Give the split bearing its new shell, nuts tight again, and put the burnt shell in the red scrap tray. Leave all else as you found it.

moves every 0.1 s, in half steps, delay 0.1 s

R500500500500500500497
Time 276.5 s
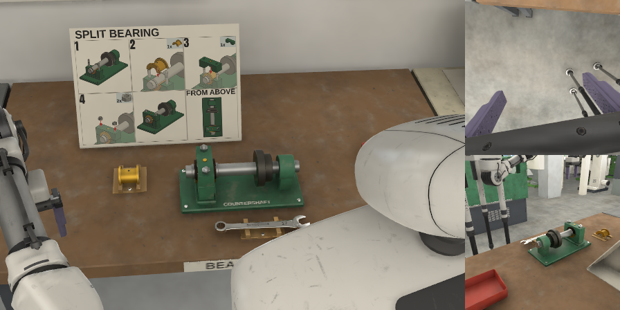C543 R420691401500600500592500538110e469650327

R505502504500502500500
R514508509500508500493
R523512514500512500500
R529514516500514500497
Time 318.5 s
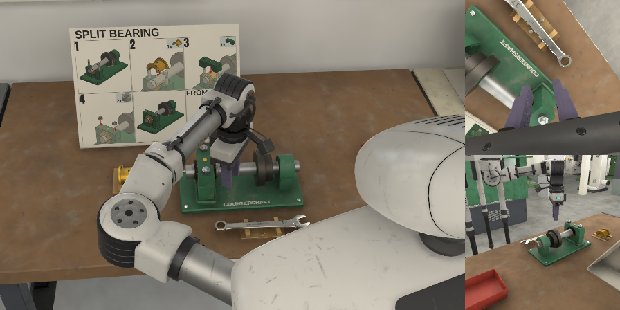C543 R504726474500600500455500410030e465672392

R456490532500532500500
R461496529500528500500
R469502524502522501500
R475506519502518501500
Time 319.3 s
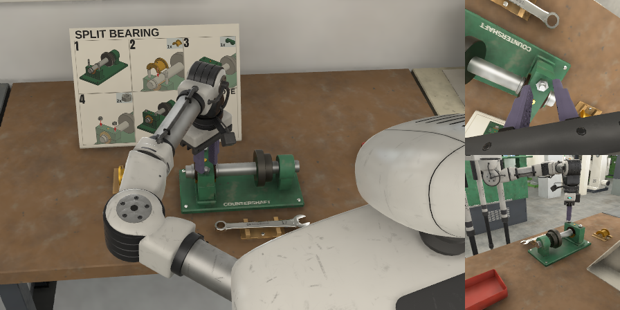C543 R491727483500600500430500428030e466674396

R500500500
hold
hold
R500504500500500500503
R500508500
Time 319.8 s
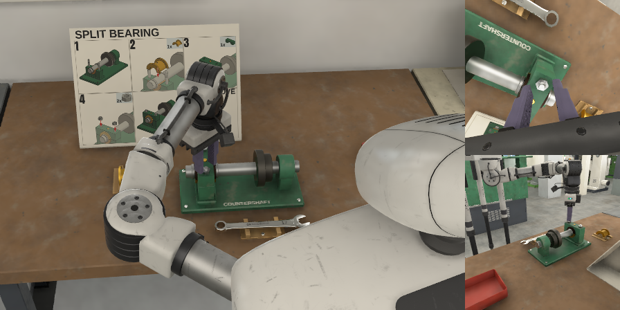C543 R491727484500600500430500429030e466675397

R500514500
R500516500500500500495
R500516500e500500500
R500512500
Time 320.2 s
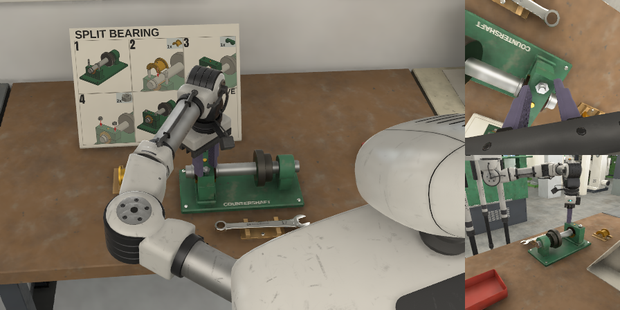C543 R491730484500600500430500429033e466676397

R500506500500500500504
hold
hold
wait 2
R499500502500500500473
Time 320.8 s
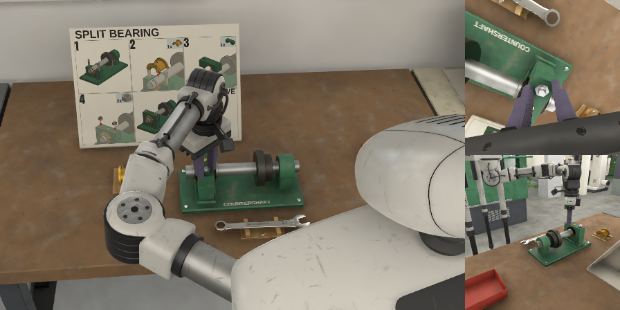C543 R491731484500600500430500429027e466676397

hold
R500500500
hold
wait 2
R500500500500454500500
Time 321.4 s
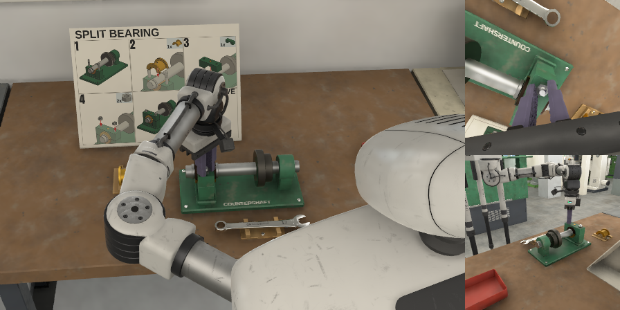C543 R491731484500600500430500429016e466676397

R500498500500410500500e500492500
R500498500500384500500
R500498500500384500500e502486501
R500498500500382500500
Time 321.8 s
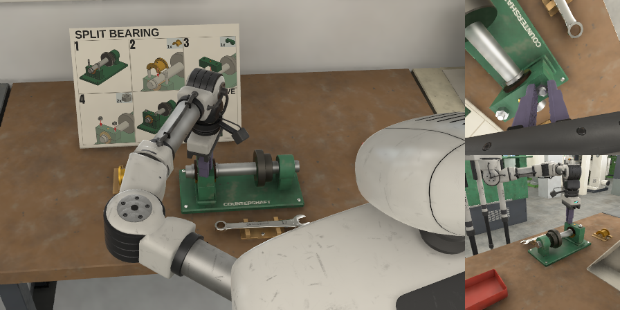C543 R491731484500600500492500400016e466674397

R500498500500382500500e502486501
R500498500500382500500
R500498500500382500500e504484501
R500498500500382500500
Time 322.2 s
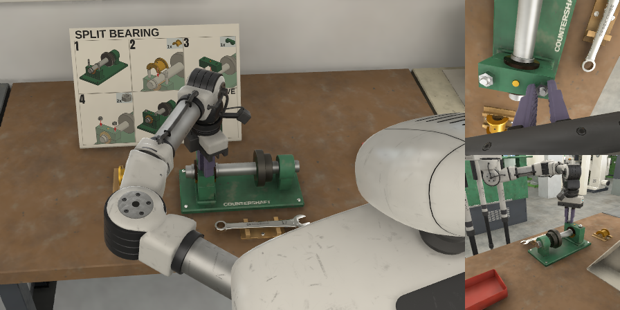C543 R491731484500600500559500420016e467673397

R498498499500384500500e504484501
R499498502500384500500
R499498502500382500500e503482503
R499498502500382500500
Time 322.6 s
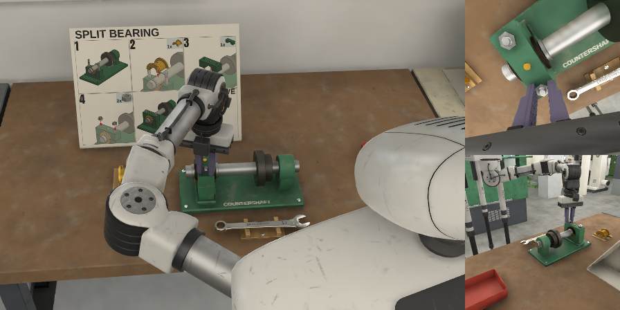C543 R491731484500600500600500498016e467670396

R499498502500382500500e504480501
R499498502500382500500
R499498502500382500500e506480500
R500498500500382500500
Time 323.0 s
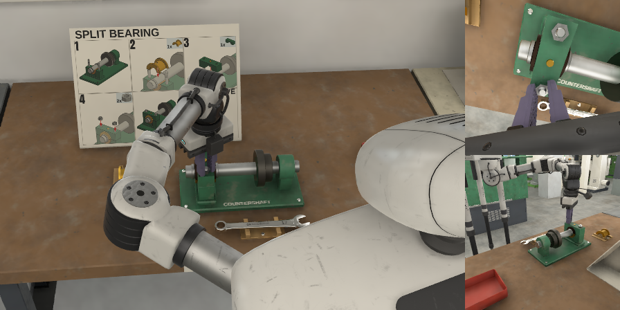C543 R491731484500600500577500564016e468667397

R500498500500382500500e506478500
R500498500500382500500
R500498500500384500500e506476502
R500498500500384500500
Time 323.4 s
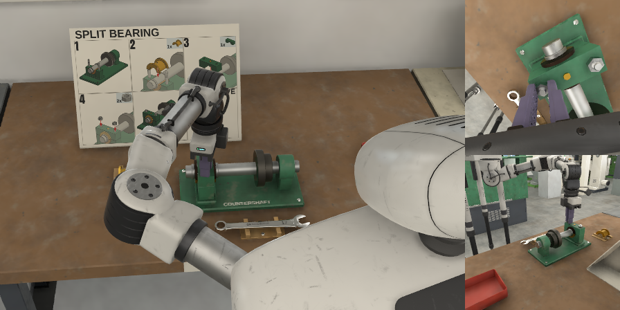C543 R491731484500600500496500600016e469662397

R498498499500382500500e508474501
R498498499500382500500
R498498499500390500500e508476501
R498498499500428500500
